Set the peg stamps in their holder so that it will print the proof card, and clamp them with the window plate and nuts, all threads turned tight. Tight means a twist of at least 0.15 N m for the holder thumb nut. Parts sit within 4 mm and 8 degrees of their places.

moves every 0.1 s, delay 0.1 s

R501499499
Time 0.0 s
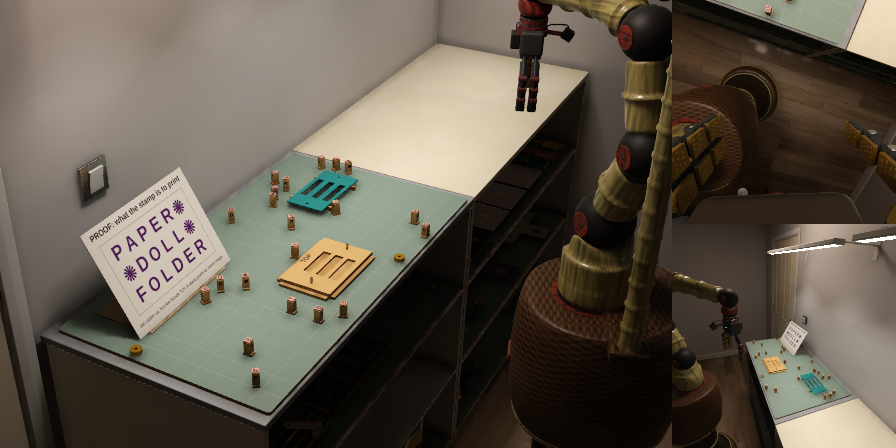C530 R614726790500600500518500598132e648652693

B503501497
B509503490
B518506481
B527508471
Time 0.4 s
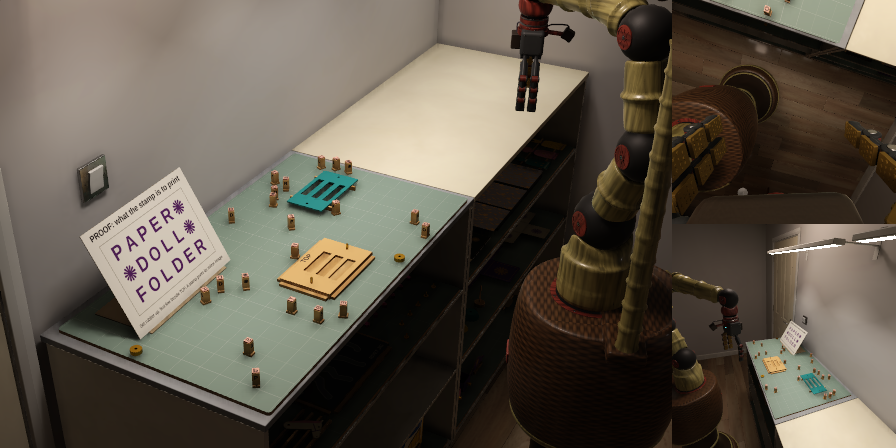C530 R614726791499600500520500598132e646652693

B535511463
B542512456
B546514451
B548514449
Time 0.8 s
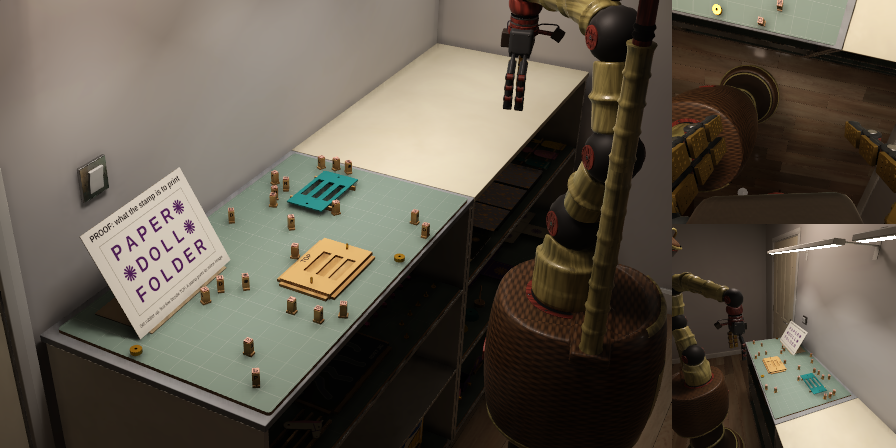C530 R608726793500600500530500595132e631652692

B548514449
B546513452
B542512456
B536511463
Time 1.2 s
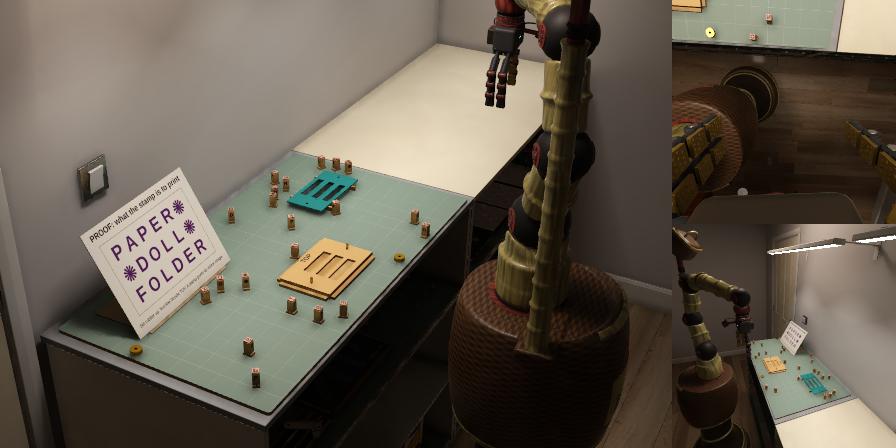C530 R601726797500600500543500590132e611652693

B528508471
B518506480
B508503490
hold
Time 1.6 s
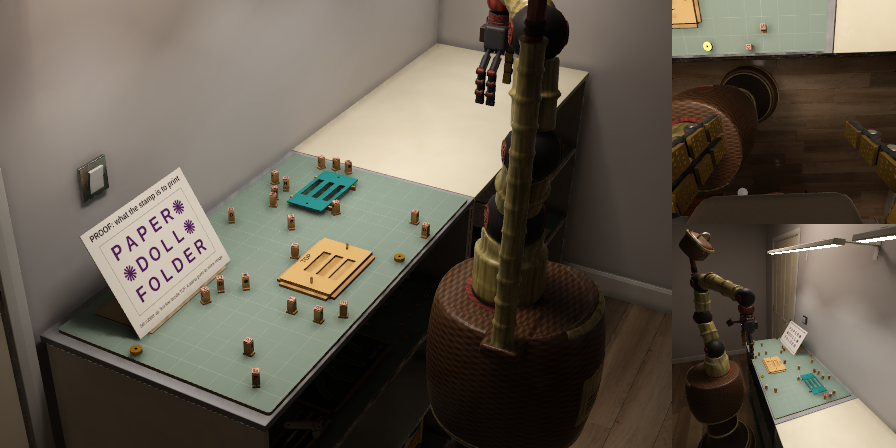C530 R598726799500600500550500587132e598652695

hold
hold
hold
hold
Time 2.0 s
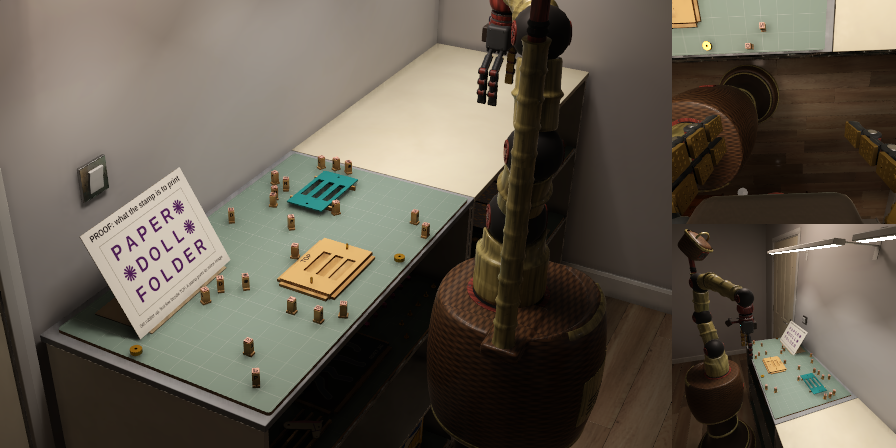C530 R599726799500600500550500587132e597652695

hold
hold
hold
hold
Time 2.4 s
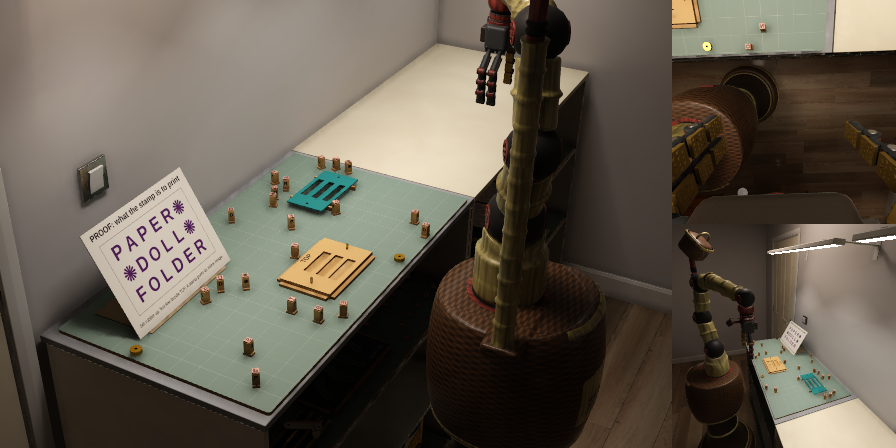C530 R598726799500600500550500587132e597652696

hold
hold
R501499499e500497500
Re500493500
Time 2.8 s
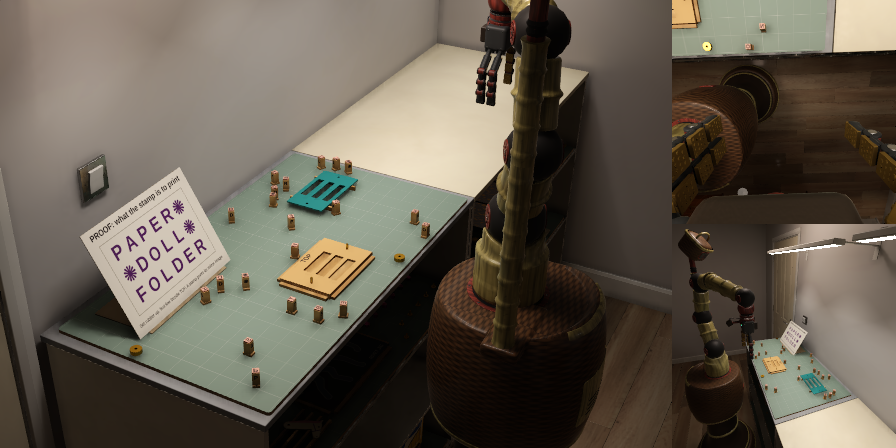C530 R598726799500600500550500587132e597652696

Re500489501
R501500499e500486501
R501500499e500484502
Re500483502
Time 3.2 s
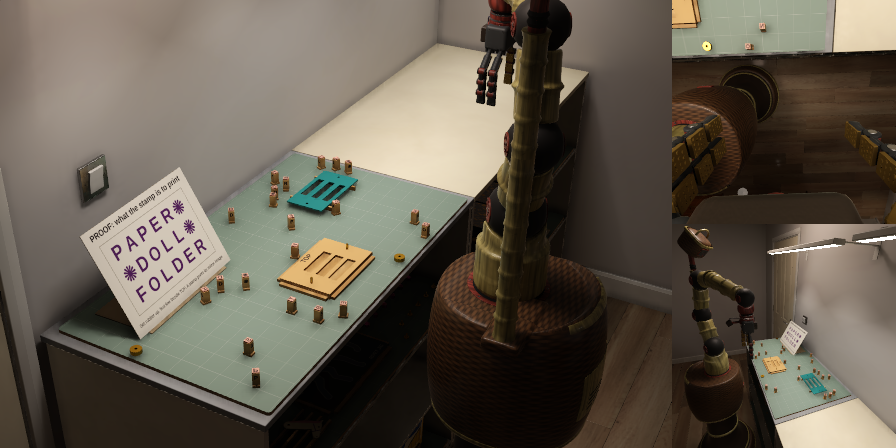C530 R598726799500600500550500587132e597648696

Re500483502
Re500483502
Re500484502
Re500485502
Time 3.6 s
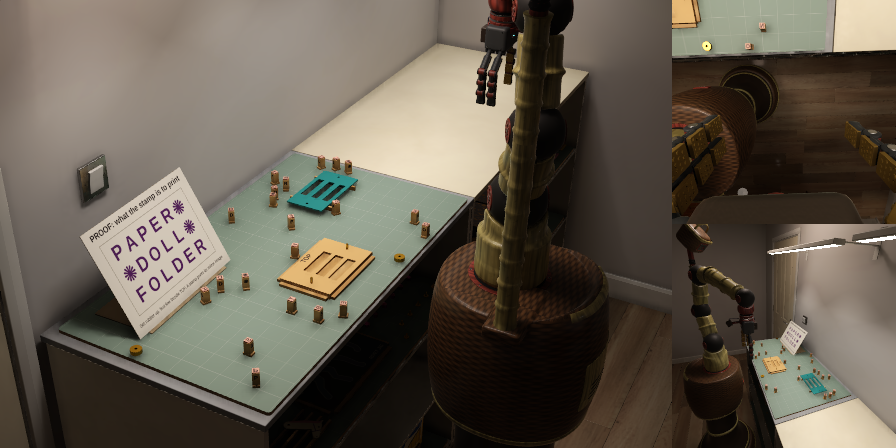C530 R598726799500600500550500587132e597641697

R501498499e501485503
Re501485503
Re501485503
R500498498e501490502
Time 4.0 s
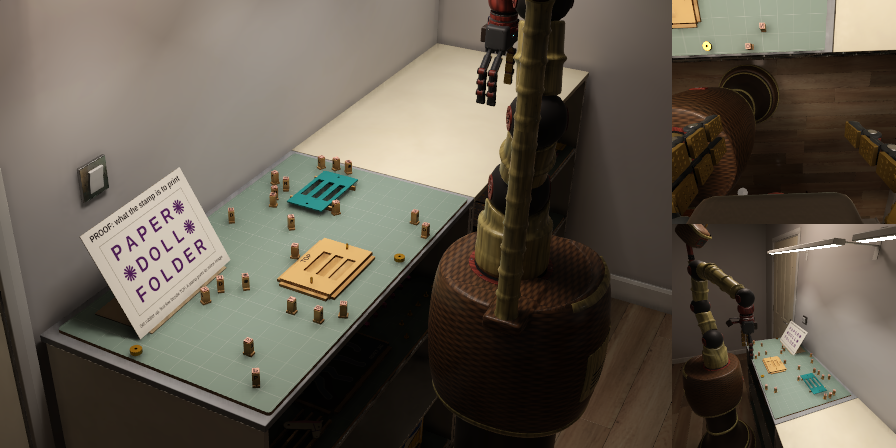C530 R598726799500600500550500587132e597635698

Re501495501
hold
R501498499
hold
hold
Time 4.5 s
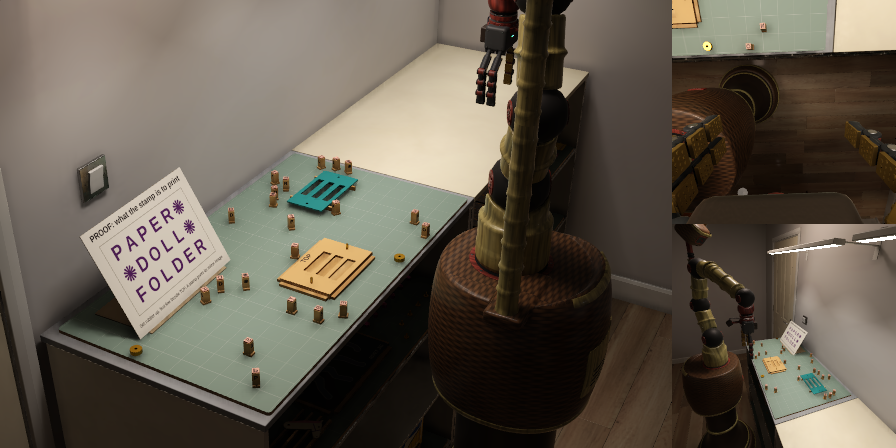C530 R598726799500600500550500587132e597632699

R495500499500499500460
R487503499499497499460
R471508499499494498460
R456513500498491497500
R442517500498488496500
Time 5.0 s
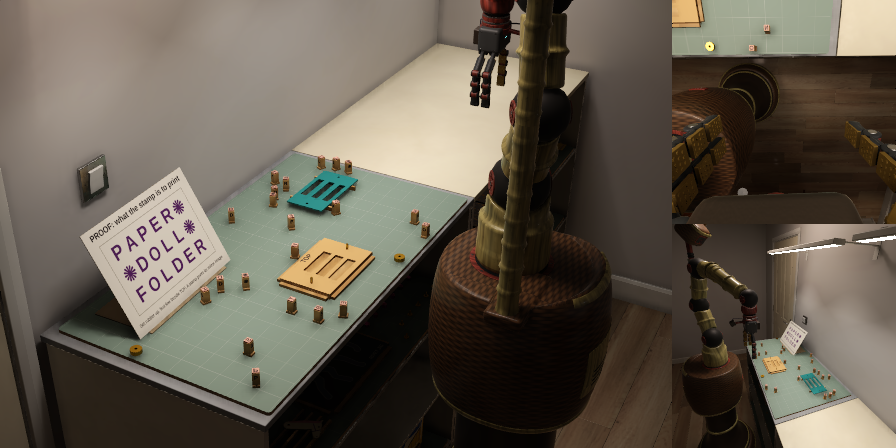C530 R593728799502600499546500589132e598632700

R434519501498487496500
R431521501498486497460
R432521501499486497460
R432521500499486497460
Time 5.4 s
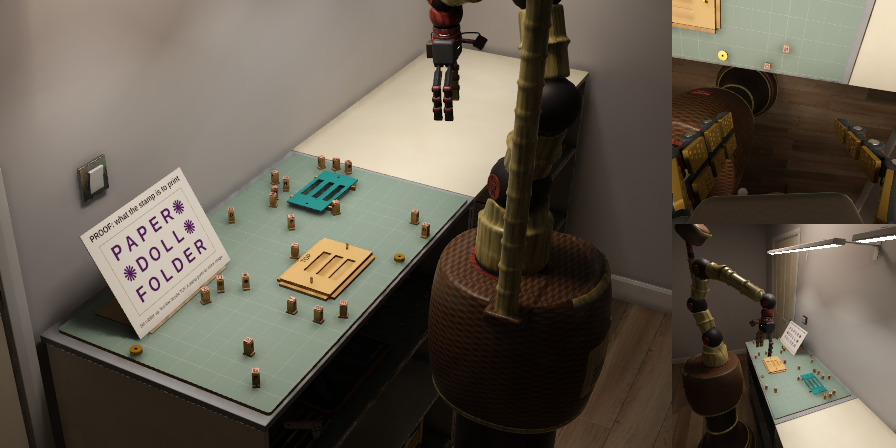C530 R567736800510600497530500595110e596632711

R432520500499486497460
R432521500499486497460
R432521500499486497460
R432521500500485497460
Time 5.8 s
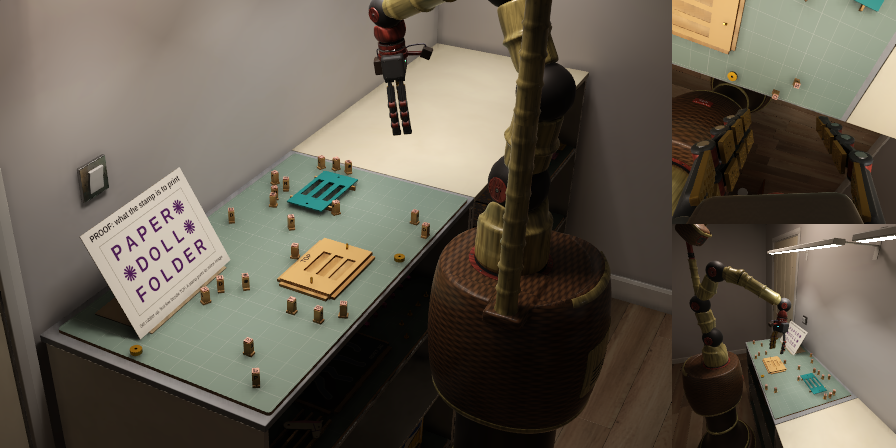C530 R539745801517599498511500599073e584635725

R432521501500485497462
R432521501501486496500
R433521501501487496500
R438519501501487497500
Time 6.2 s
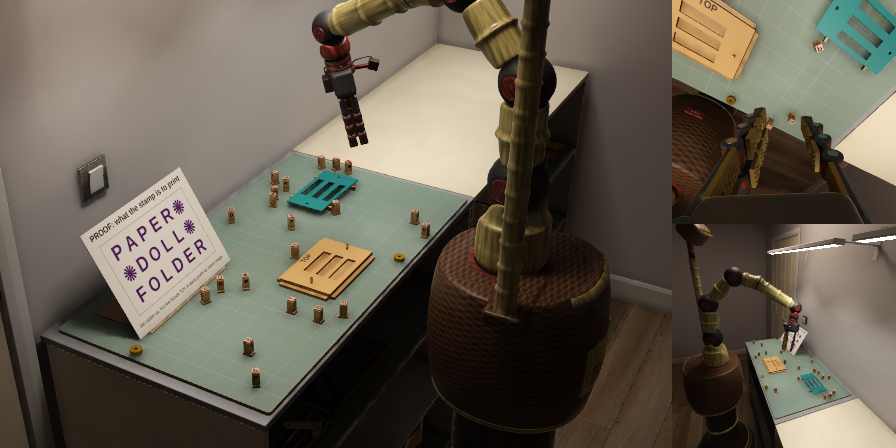C530 R515752801523597501493500600041e565642736

R447516501501488498500
R463511500501492499500
R479505500501495500500
R493500501
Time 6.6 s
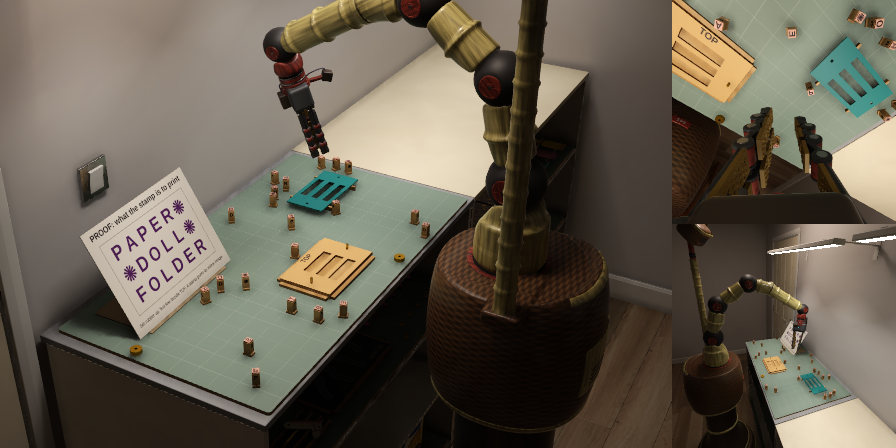C530 R490760802528596506476500597026e548651742

R499499501
hold
hold
hold
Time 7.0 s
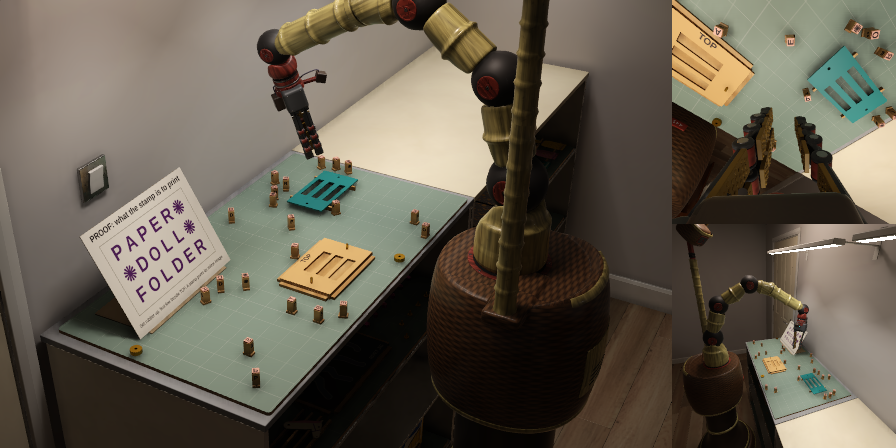C530 R487761802528596508474500596026e546652742

hold
R502497500
hold
hold
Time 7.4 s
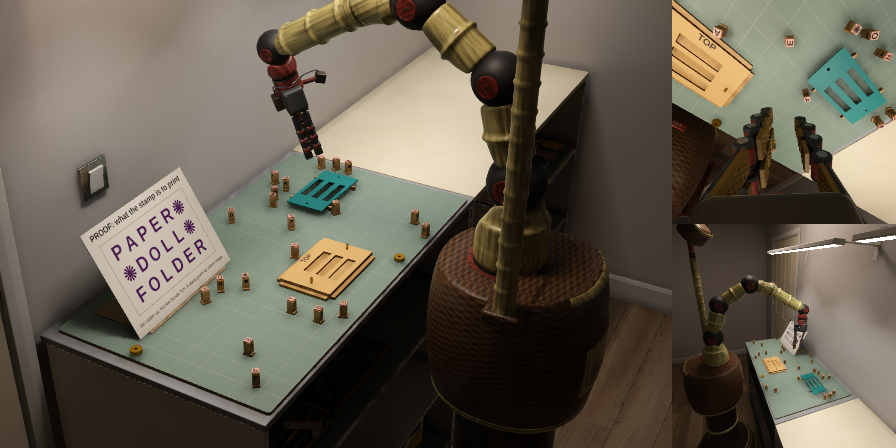C530 R487761802528596508474500597026e546652742

hold
hold
R499498495
R496498489
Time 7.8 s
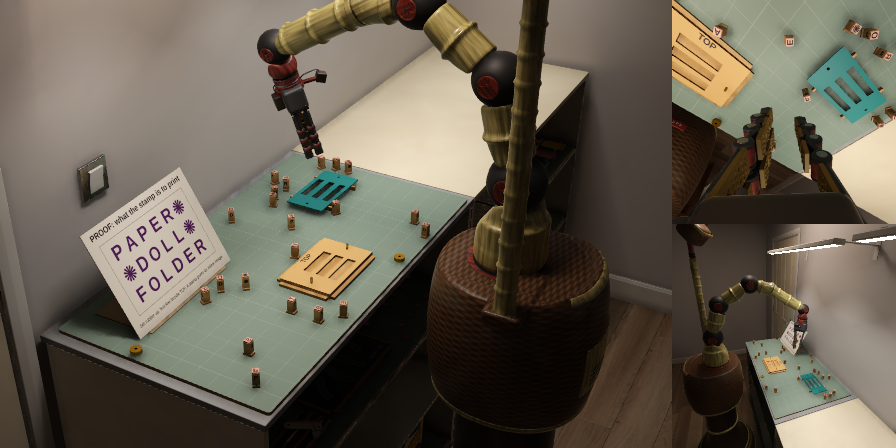C530 R487761802528596508474500597026e546652742

R488497476500499499500
R481496463500498498500
R473496450500497498500
R469496443501497498500
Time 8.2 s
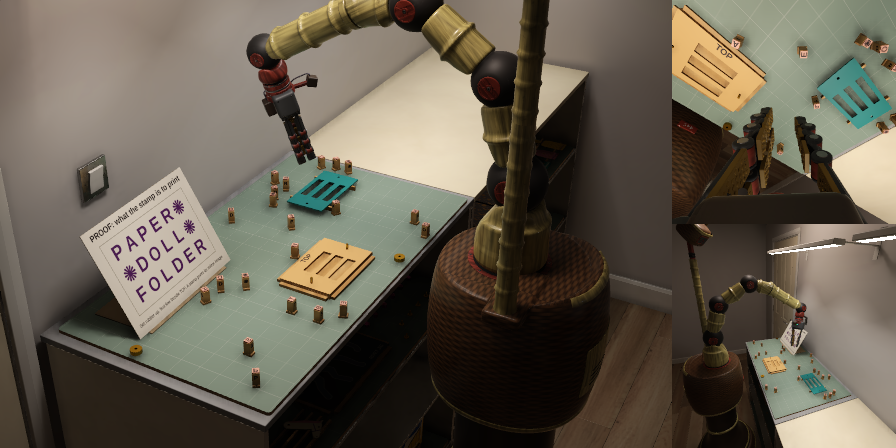C530 R481760791529595509472500596026e544652739

R468496441500497498500
R468496441500498499500
R468496442500498499500
R469495441500497499500
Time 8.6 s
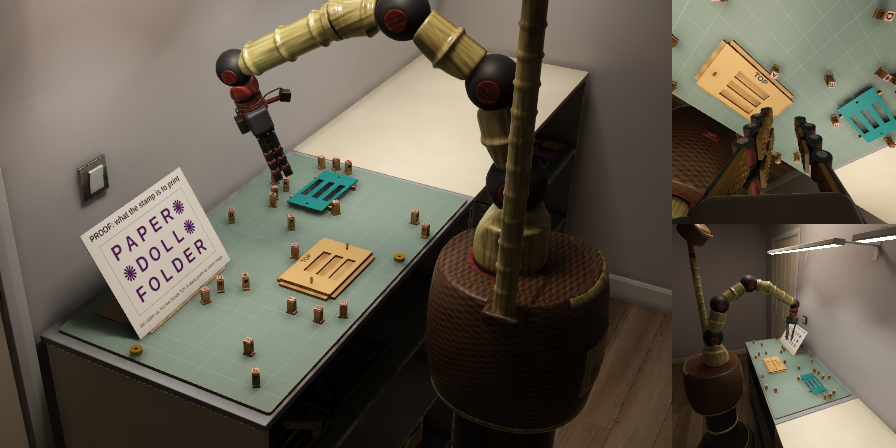C530 R467759767532594511468499595026e537653729

R469495441500497498500
R469496443500498498500
R471497448500498499500
R476497456499498499500
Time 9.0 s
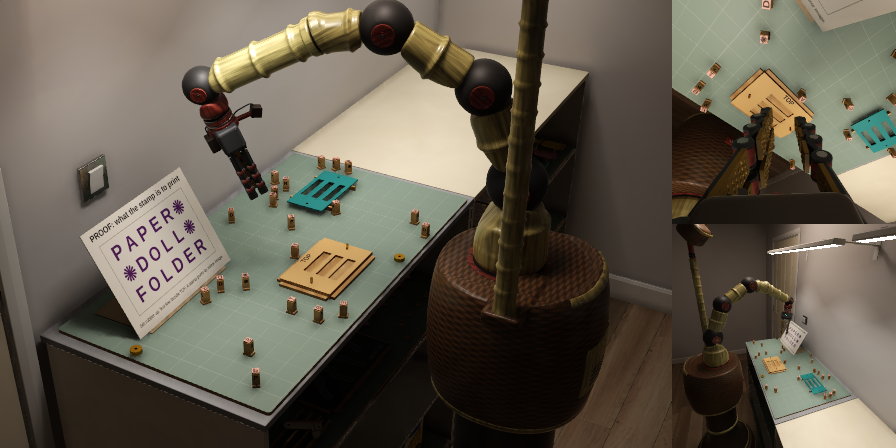C530 R453758744534593514465499593026e528656720

R485497470
R493497484499499500500
R499498495
R501498499
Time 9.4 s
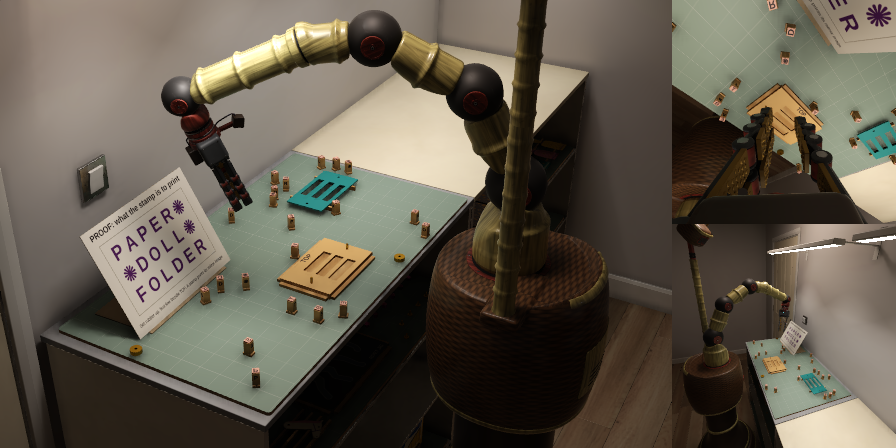C530 R447758732535593514462500593026e523660714

hold
hold
R502504501500501502500
R503512502499502504500
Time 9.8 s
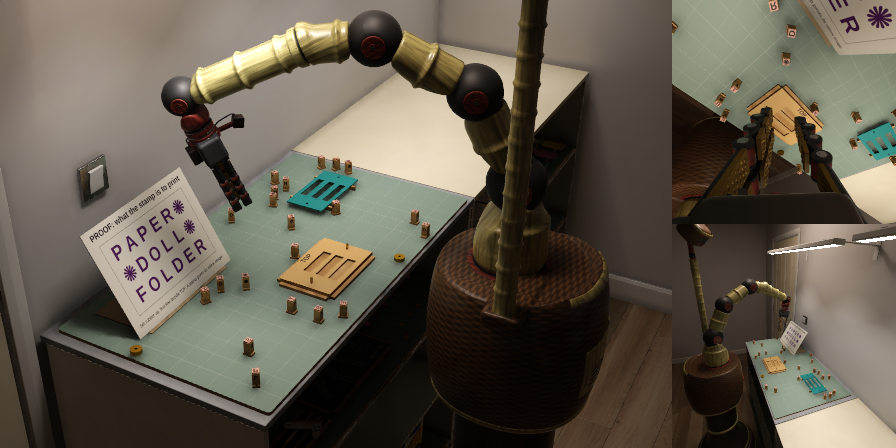C530 R447758732535593514462500593026e523660714

R505528503497504508500
R505543504495506511500
R506555504495507515500
R506561504495508517500
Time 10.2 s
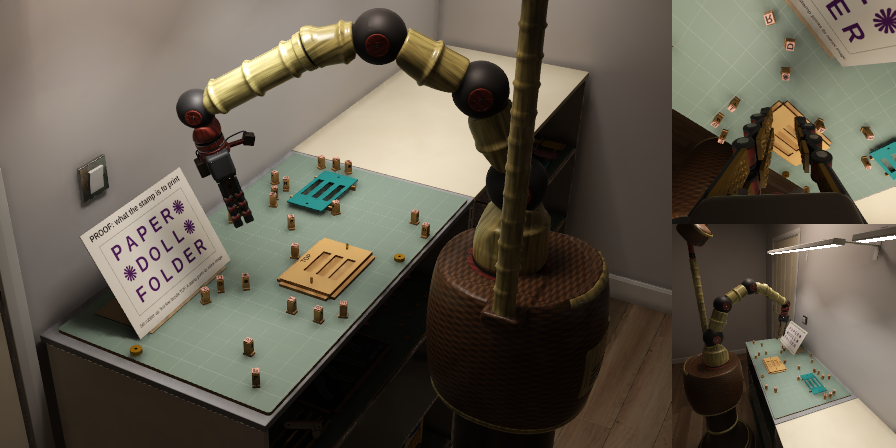C530 R448771733524597508468500595026e525660716

R506559503495508517500
R505552503496507515500
R504540503498505511500
R503528502499503507500
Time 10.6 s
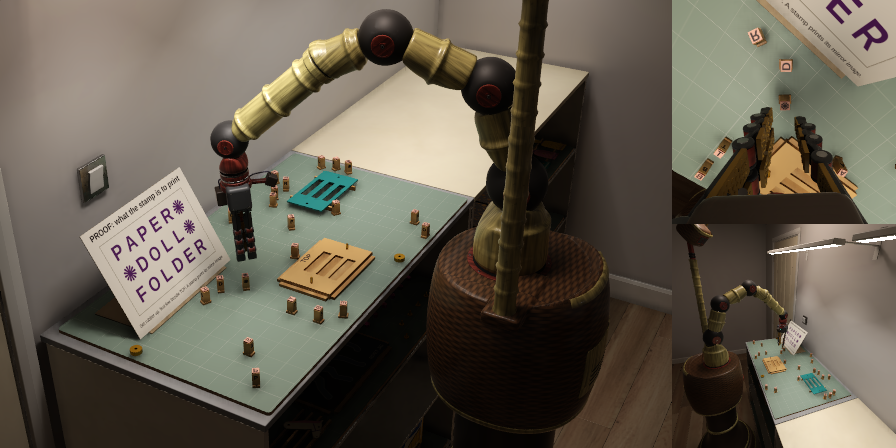C530 R449795735504600501478500598026e528662719

R502514501499501504500
R502504500
hold
hold
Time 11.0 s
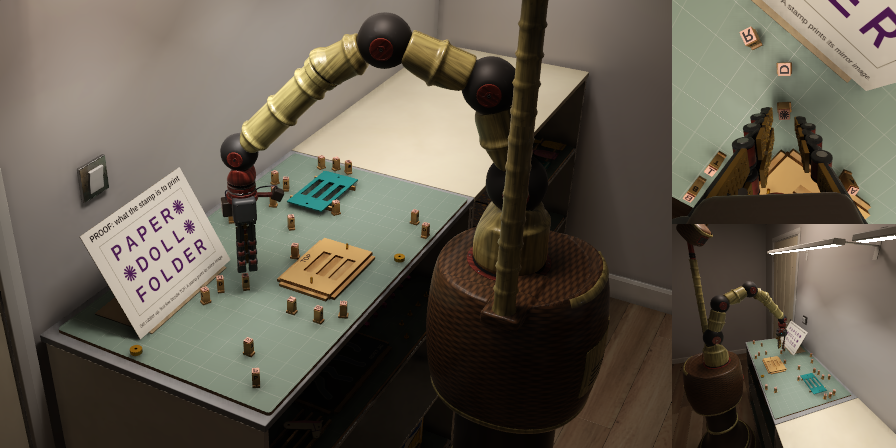C530 R449801735500600500480500598026e528664720

hold
hold
R500502501
R500507501
R500516501
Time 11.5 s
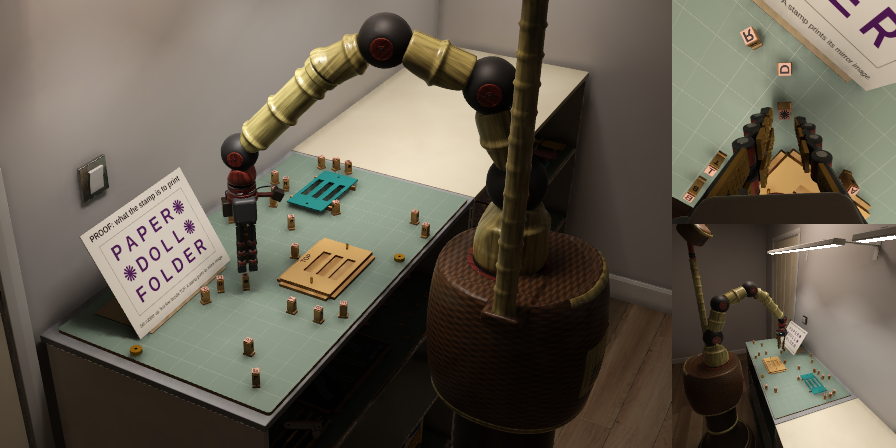C530 R449801735500600500480500598026e528664720

R501521500
R502519500
R501511500
R502504500
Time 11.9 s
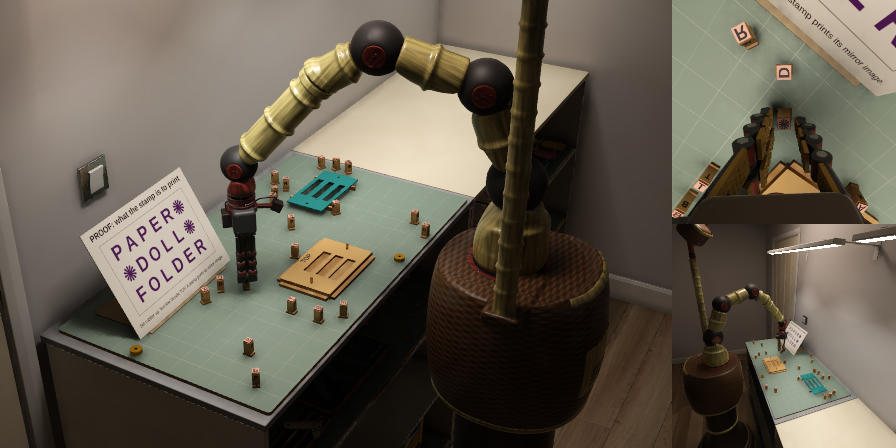C530 R449809735500600500480500598026e524668721

hold
hold
hold
hold
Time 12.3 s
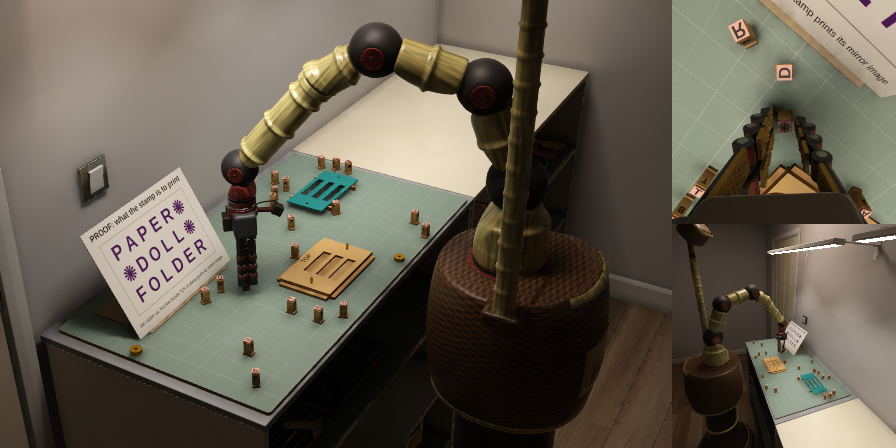C530 R449810735500600500480500598026e524669721

R501499501500499500485
hold
R502498501500500500500
hold
hold
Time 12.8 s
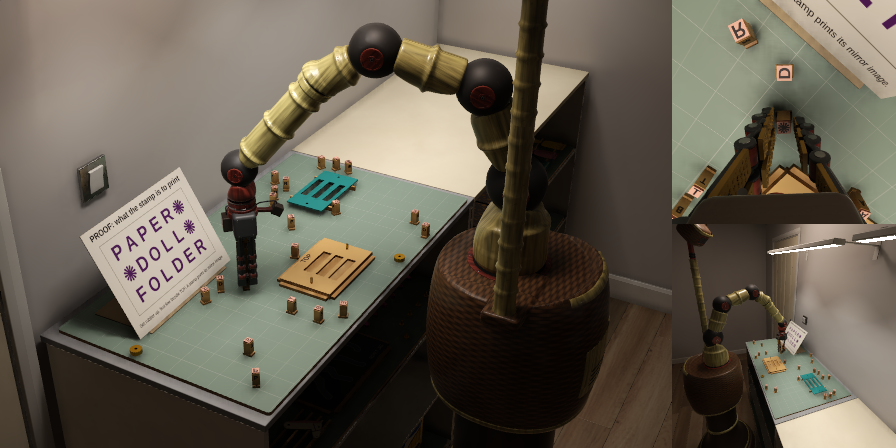C530 R449811735500600500479500598020e524669721

R501498500
hold
R501498500500500500494
R502495500
R501488500
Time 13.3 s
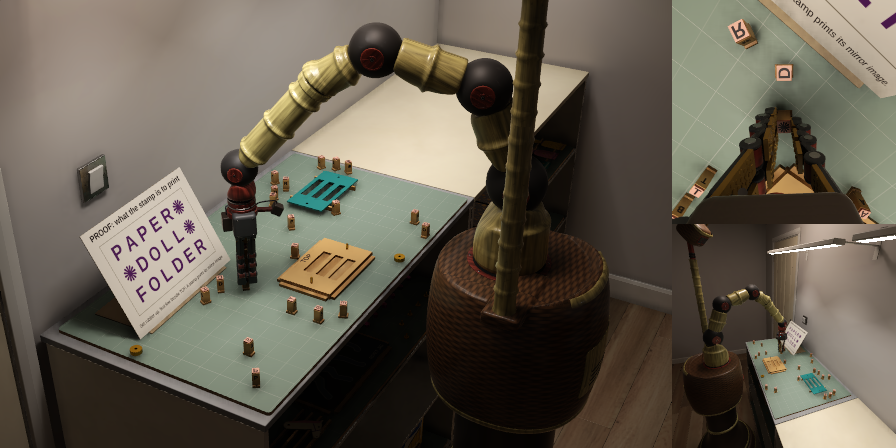C530 R449810735500600500479500598015e524669721

R501477500
R501464501
R504463501500499500500
R507471502500497500500
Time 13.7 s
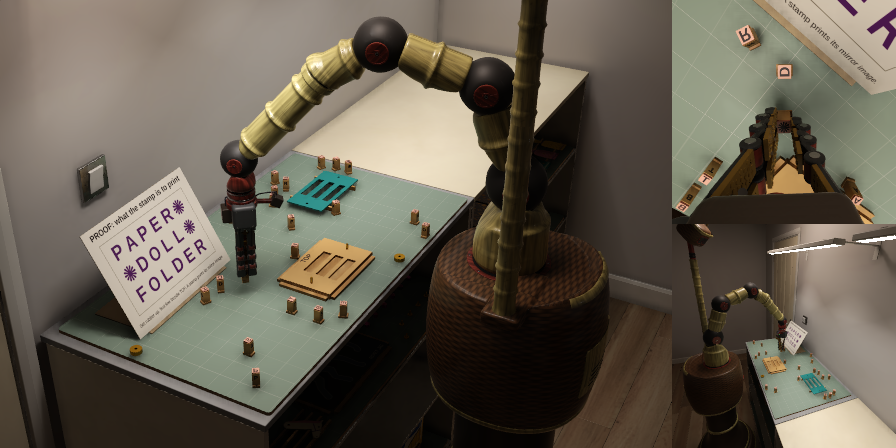C530 R449803735500600500479500598015e527665720

R518486504500491499500
R532493508500483500500
R549497511500475500500
R563497514500468500500
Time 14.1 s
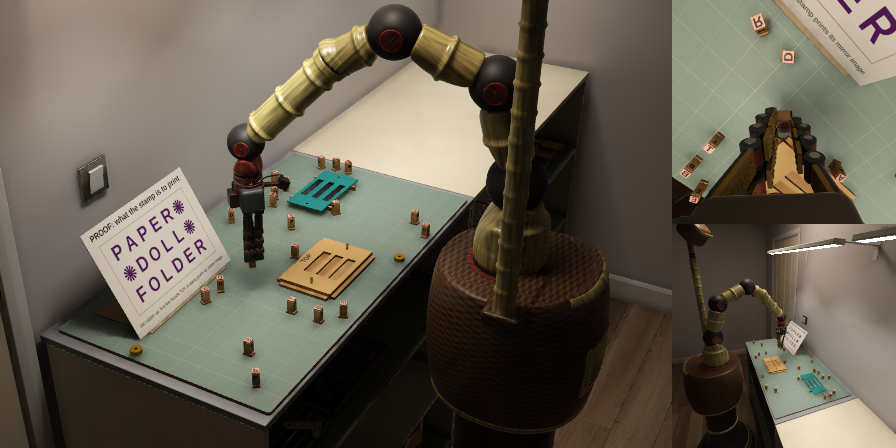C530 R455795736500600500467500594015e534658720

R569497516500465499500
R569498516500465499500
R558499513500470499500
R543501510500477499500
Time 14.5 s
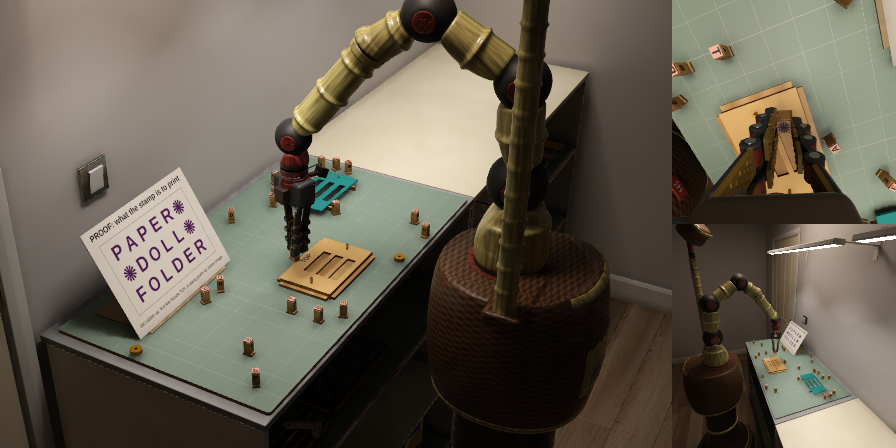C530 R478795741499600500433499574015e551650721

R526507506500485498500
R512516503
R505520501500498499500
R502517500
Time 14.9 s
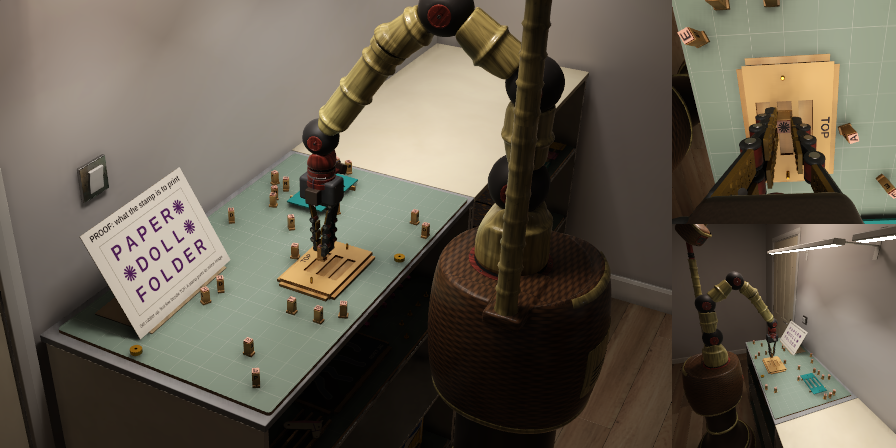C530 R494798745500600500414500551015e556649722

R502509500
R503503500
hold
hold
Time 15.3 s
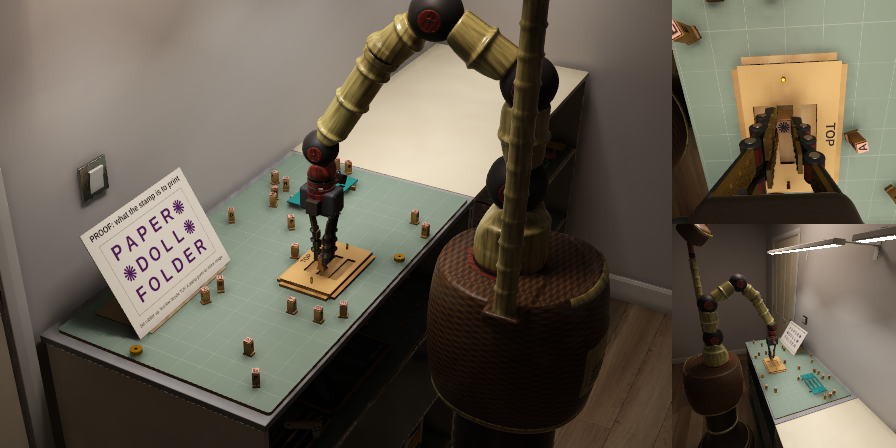C530 R494804745500600500414500551015e553651723

hold
R499499501
R499499501
R499502500
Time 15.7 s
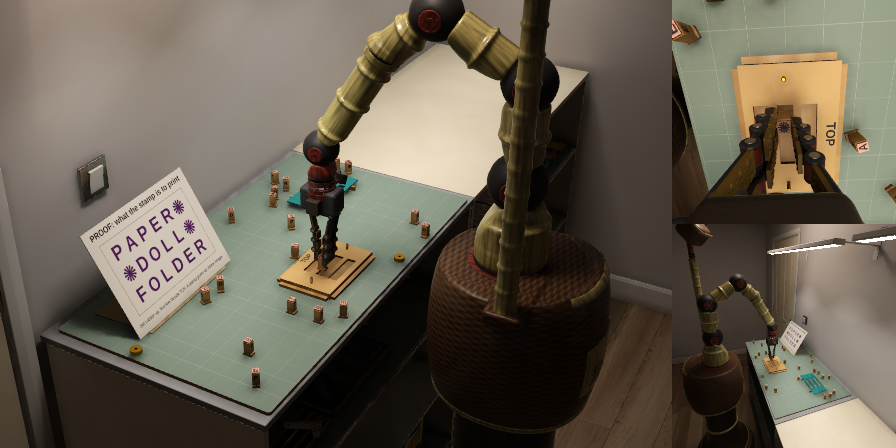C530 R494804745500600500414500551015e553651724

R500505500
R501505499
R501503499
R501502500
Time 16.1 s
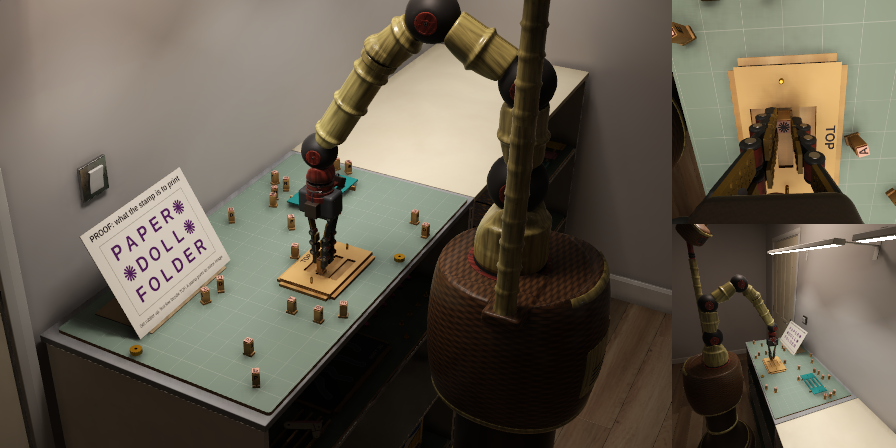C530 R493806745500600500414500551015e551653724

R502503500
R501503500
R501502500
R500501500
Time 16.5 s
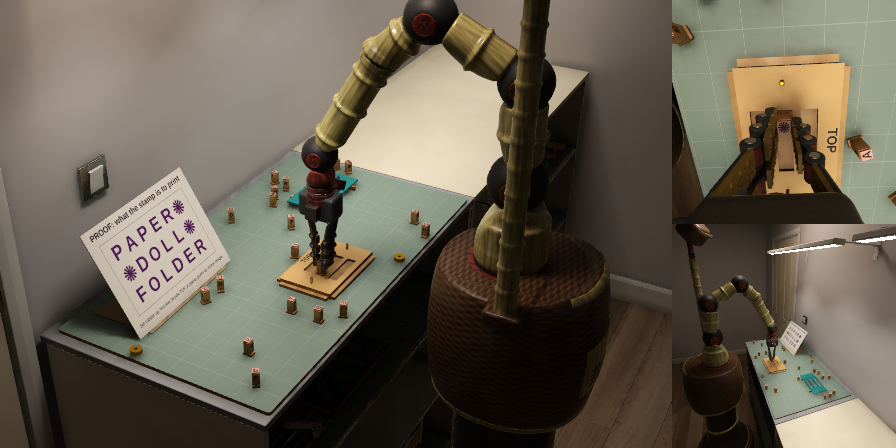C530 R493808745500600500414500551015e550654724

hold
hold
R501498500
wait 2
R501498500500500501510
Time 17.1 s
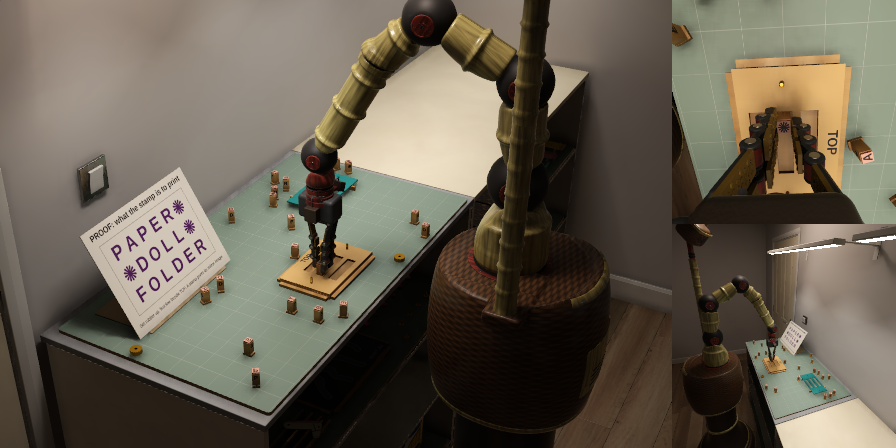C530 R493808744500600500414500551015e549654724

R501498500500500501504
hold
R501499500500500500500
hold
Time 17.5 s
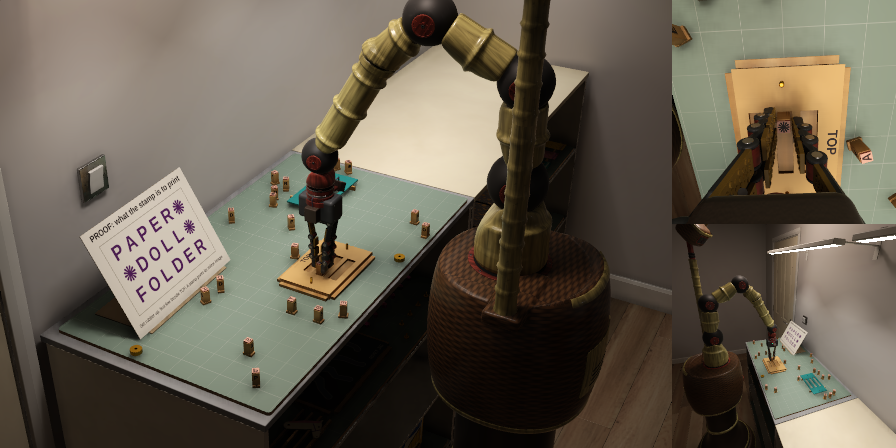C530 R493808744500600500414500551022e550654724

hold
R502494501
R502487501
R499481500500502500500
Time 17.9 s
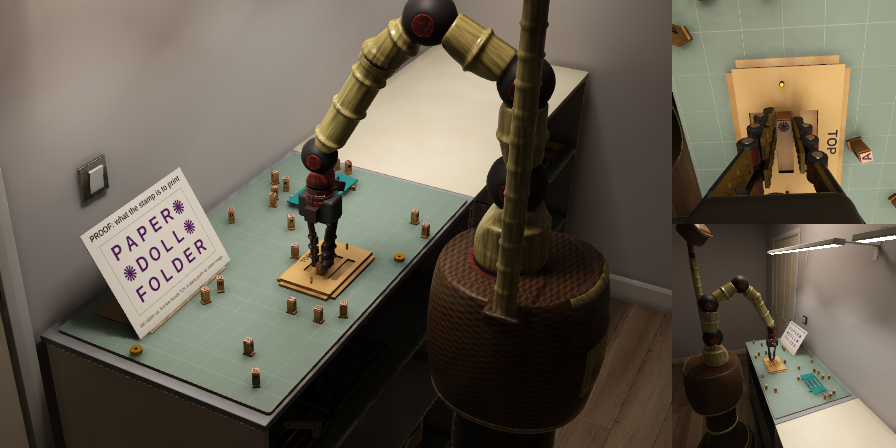C530 R493807744500600500414500551019e550654724

R496481498500504500500
R486486494500514500500
R470493489500527500500
R454498484500540500500
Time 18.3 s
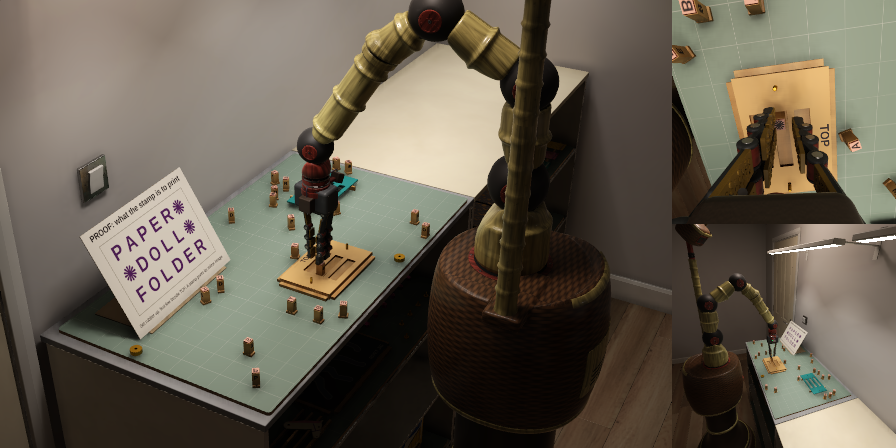C530 R489801743500600500422500562019e552651722

R443500481500550500500
R439500479500555500500
R438499478500557501500
R438498477500557501500
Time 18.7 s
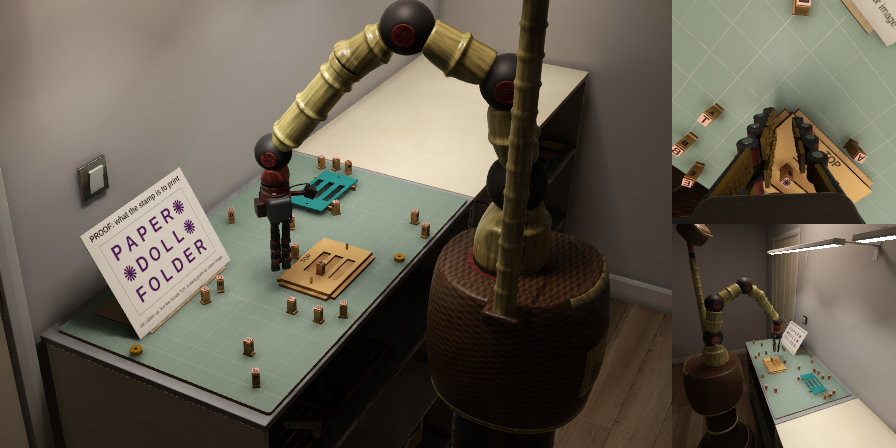C530 R465802735501600500480500598019e539657720

R436498477500559501500
R437498477500558501500
R441499479500554502500
R451499483500545502500
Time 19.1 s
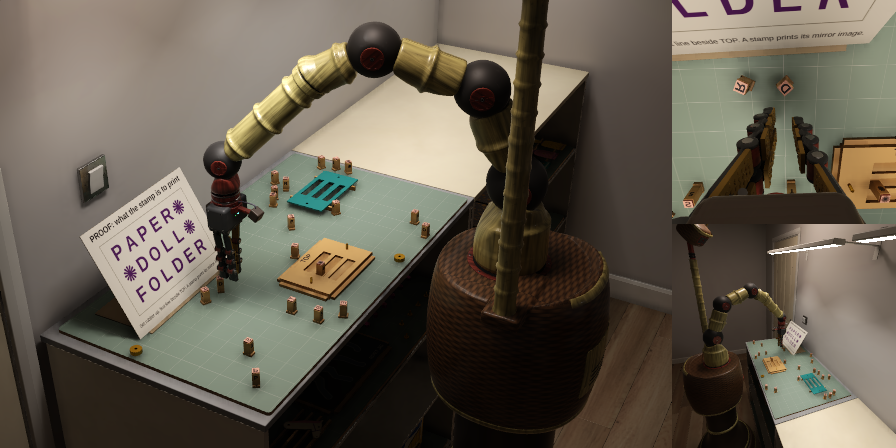C530 R439801725502600500557499582019e523667716

R468498489500531502500
R483497494500517502500
R495497498500507501500
Re499512499
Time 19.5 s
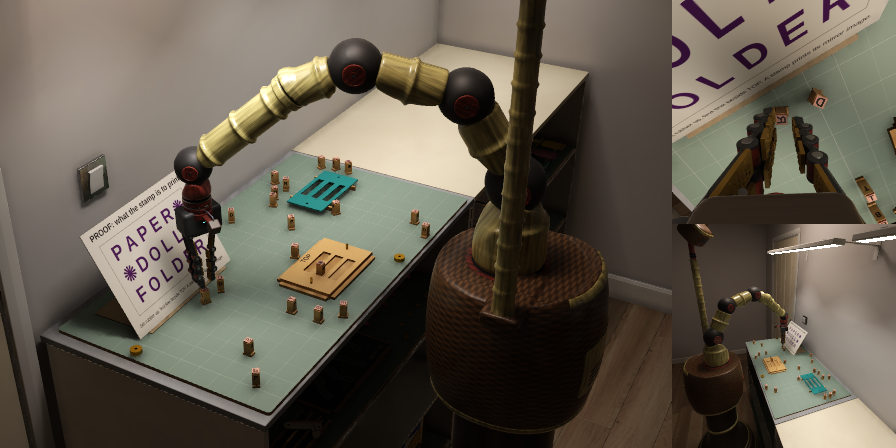C530 R426801721501600500584499555019e514674714

hold
hold
R501502498500499501507
R502507497
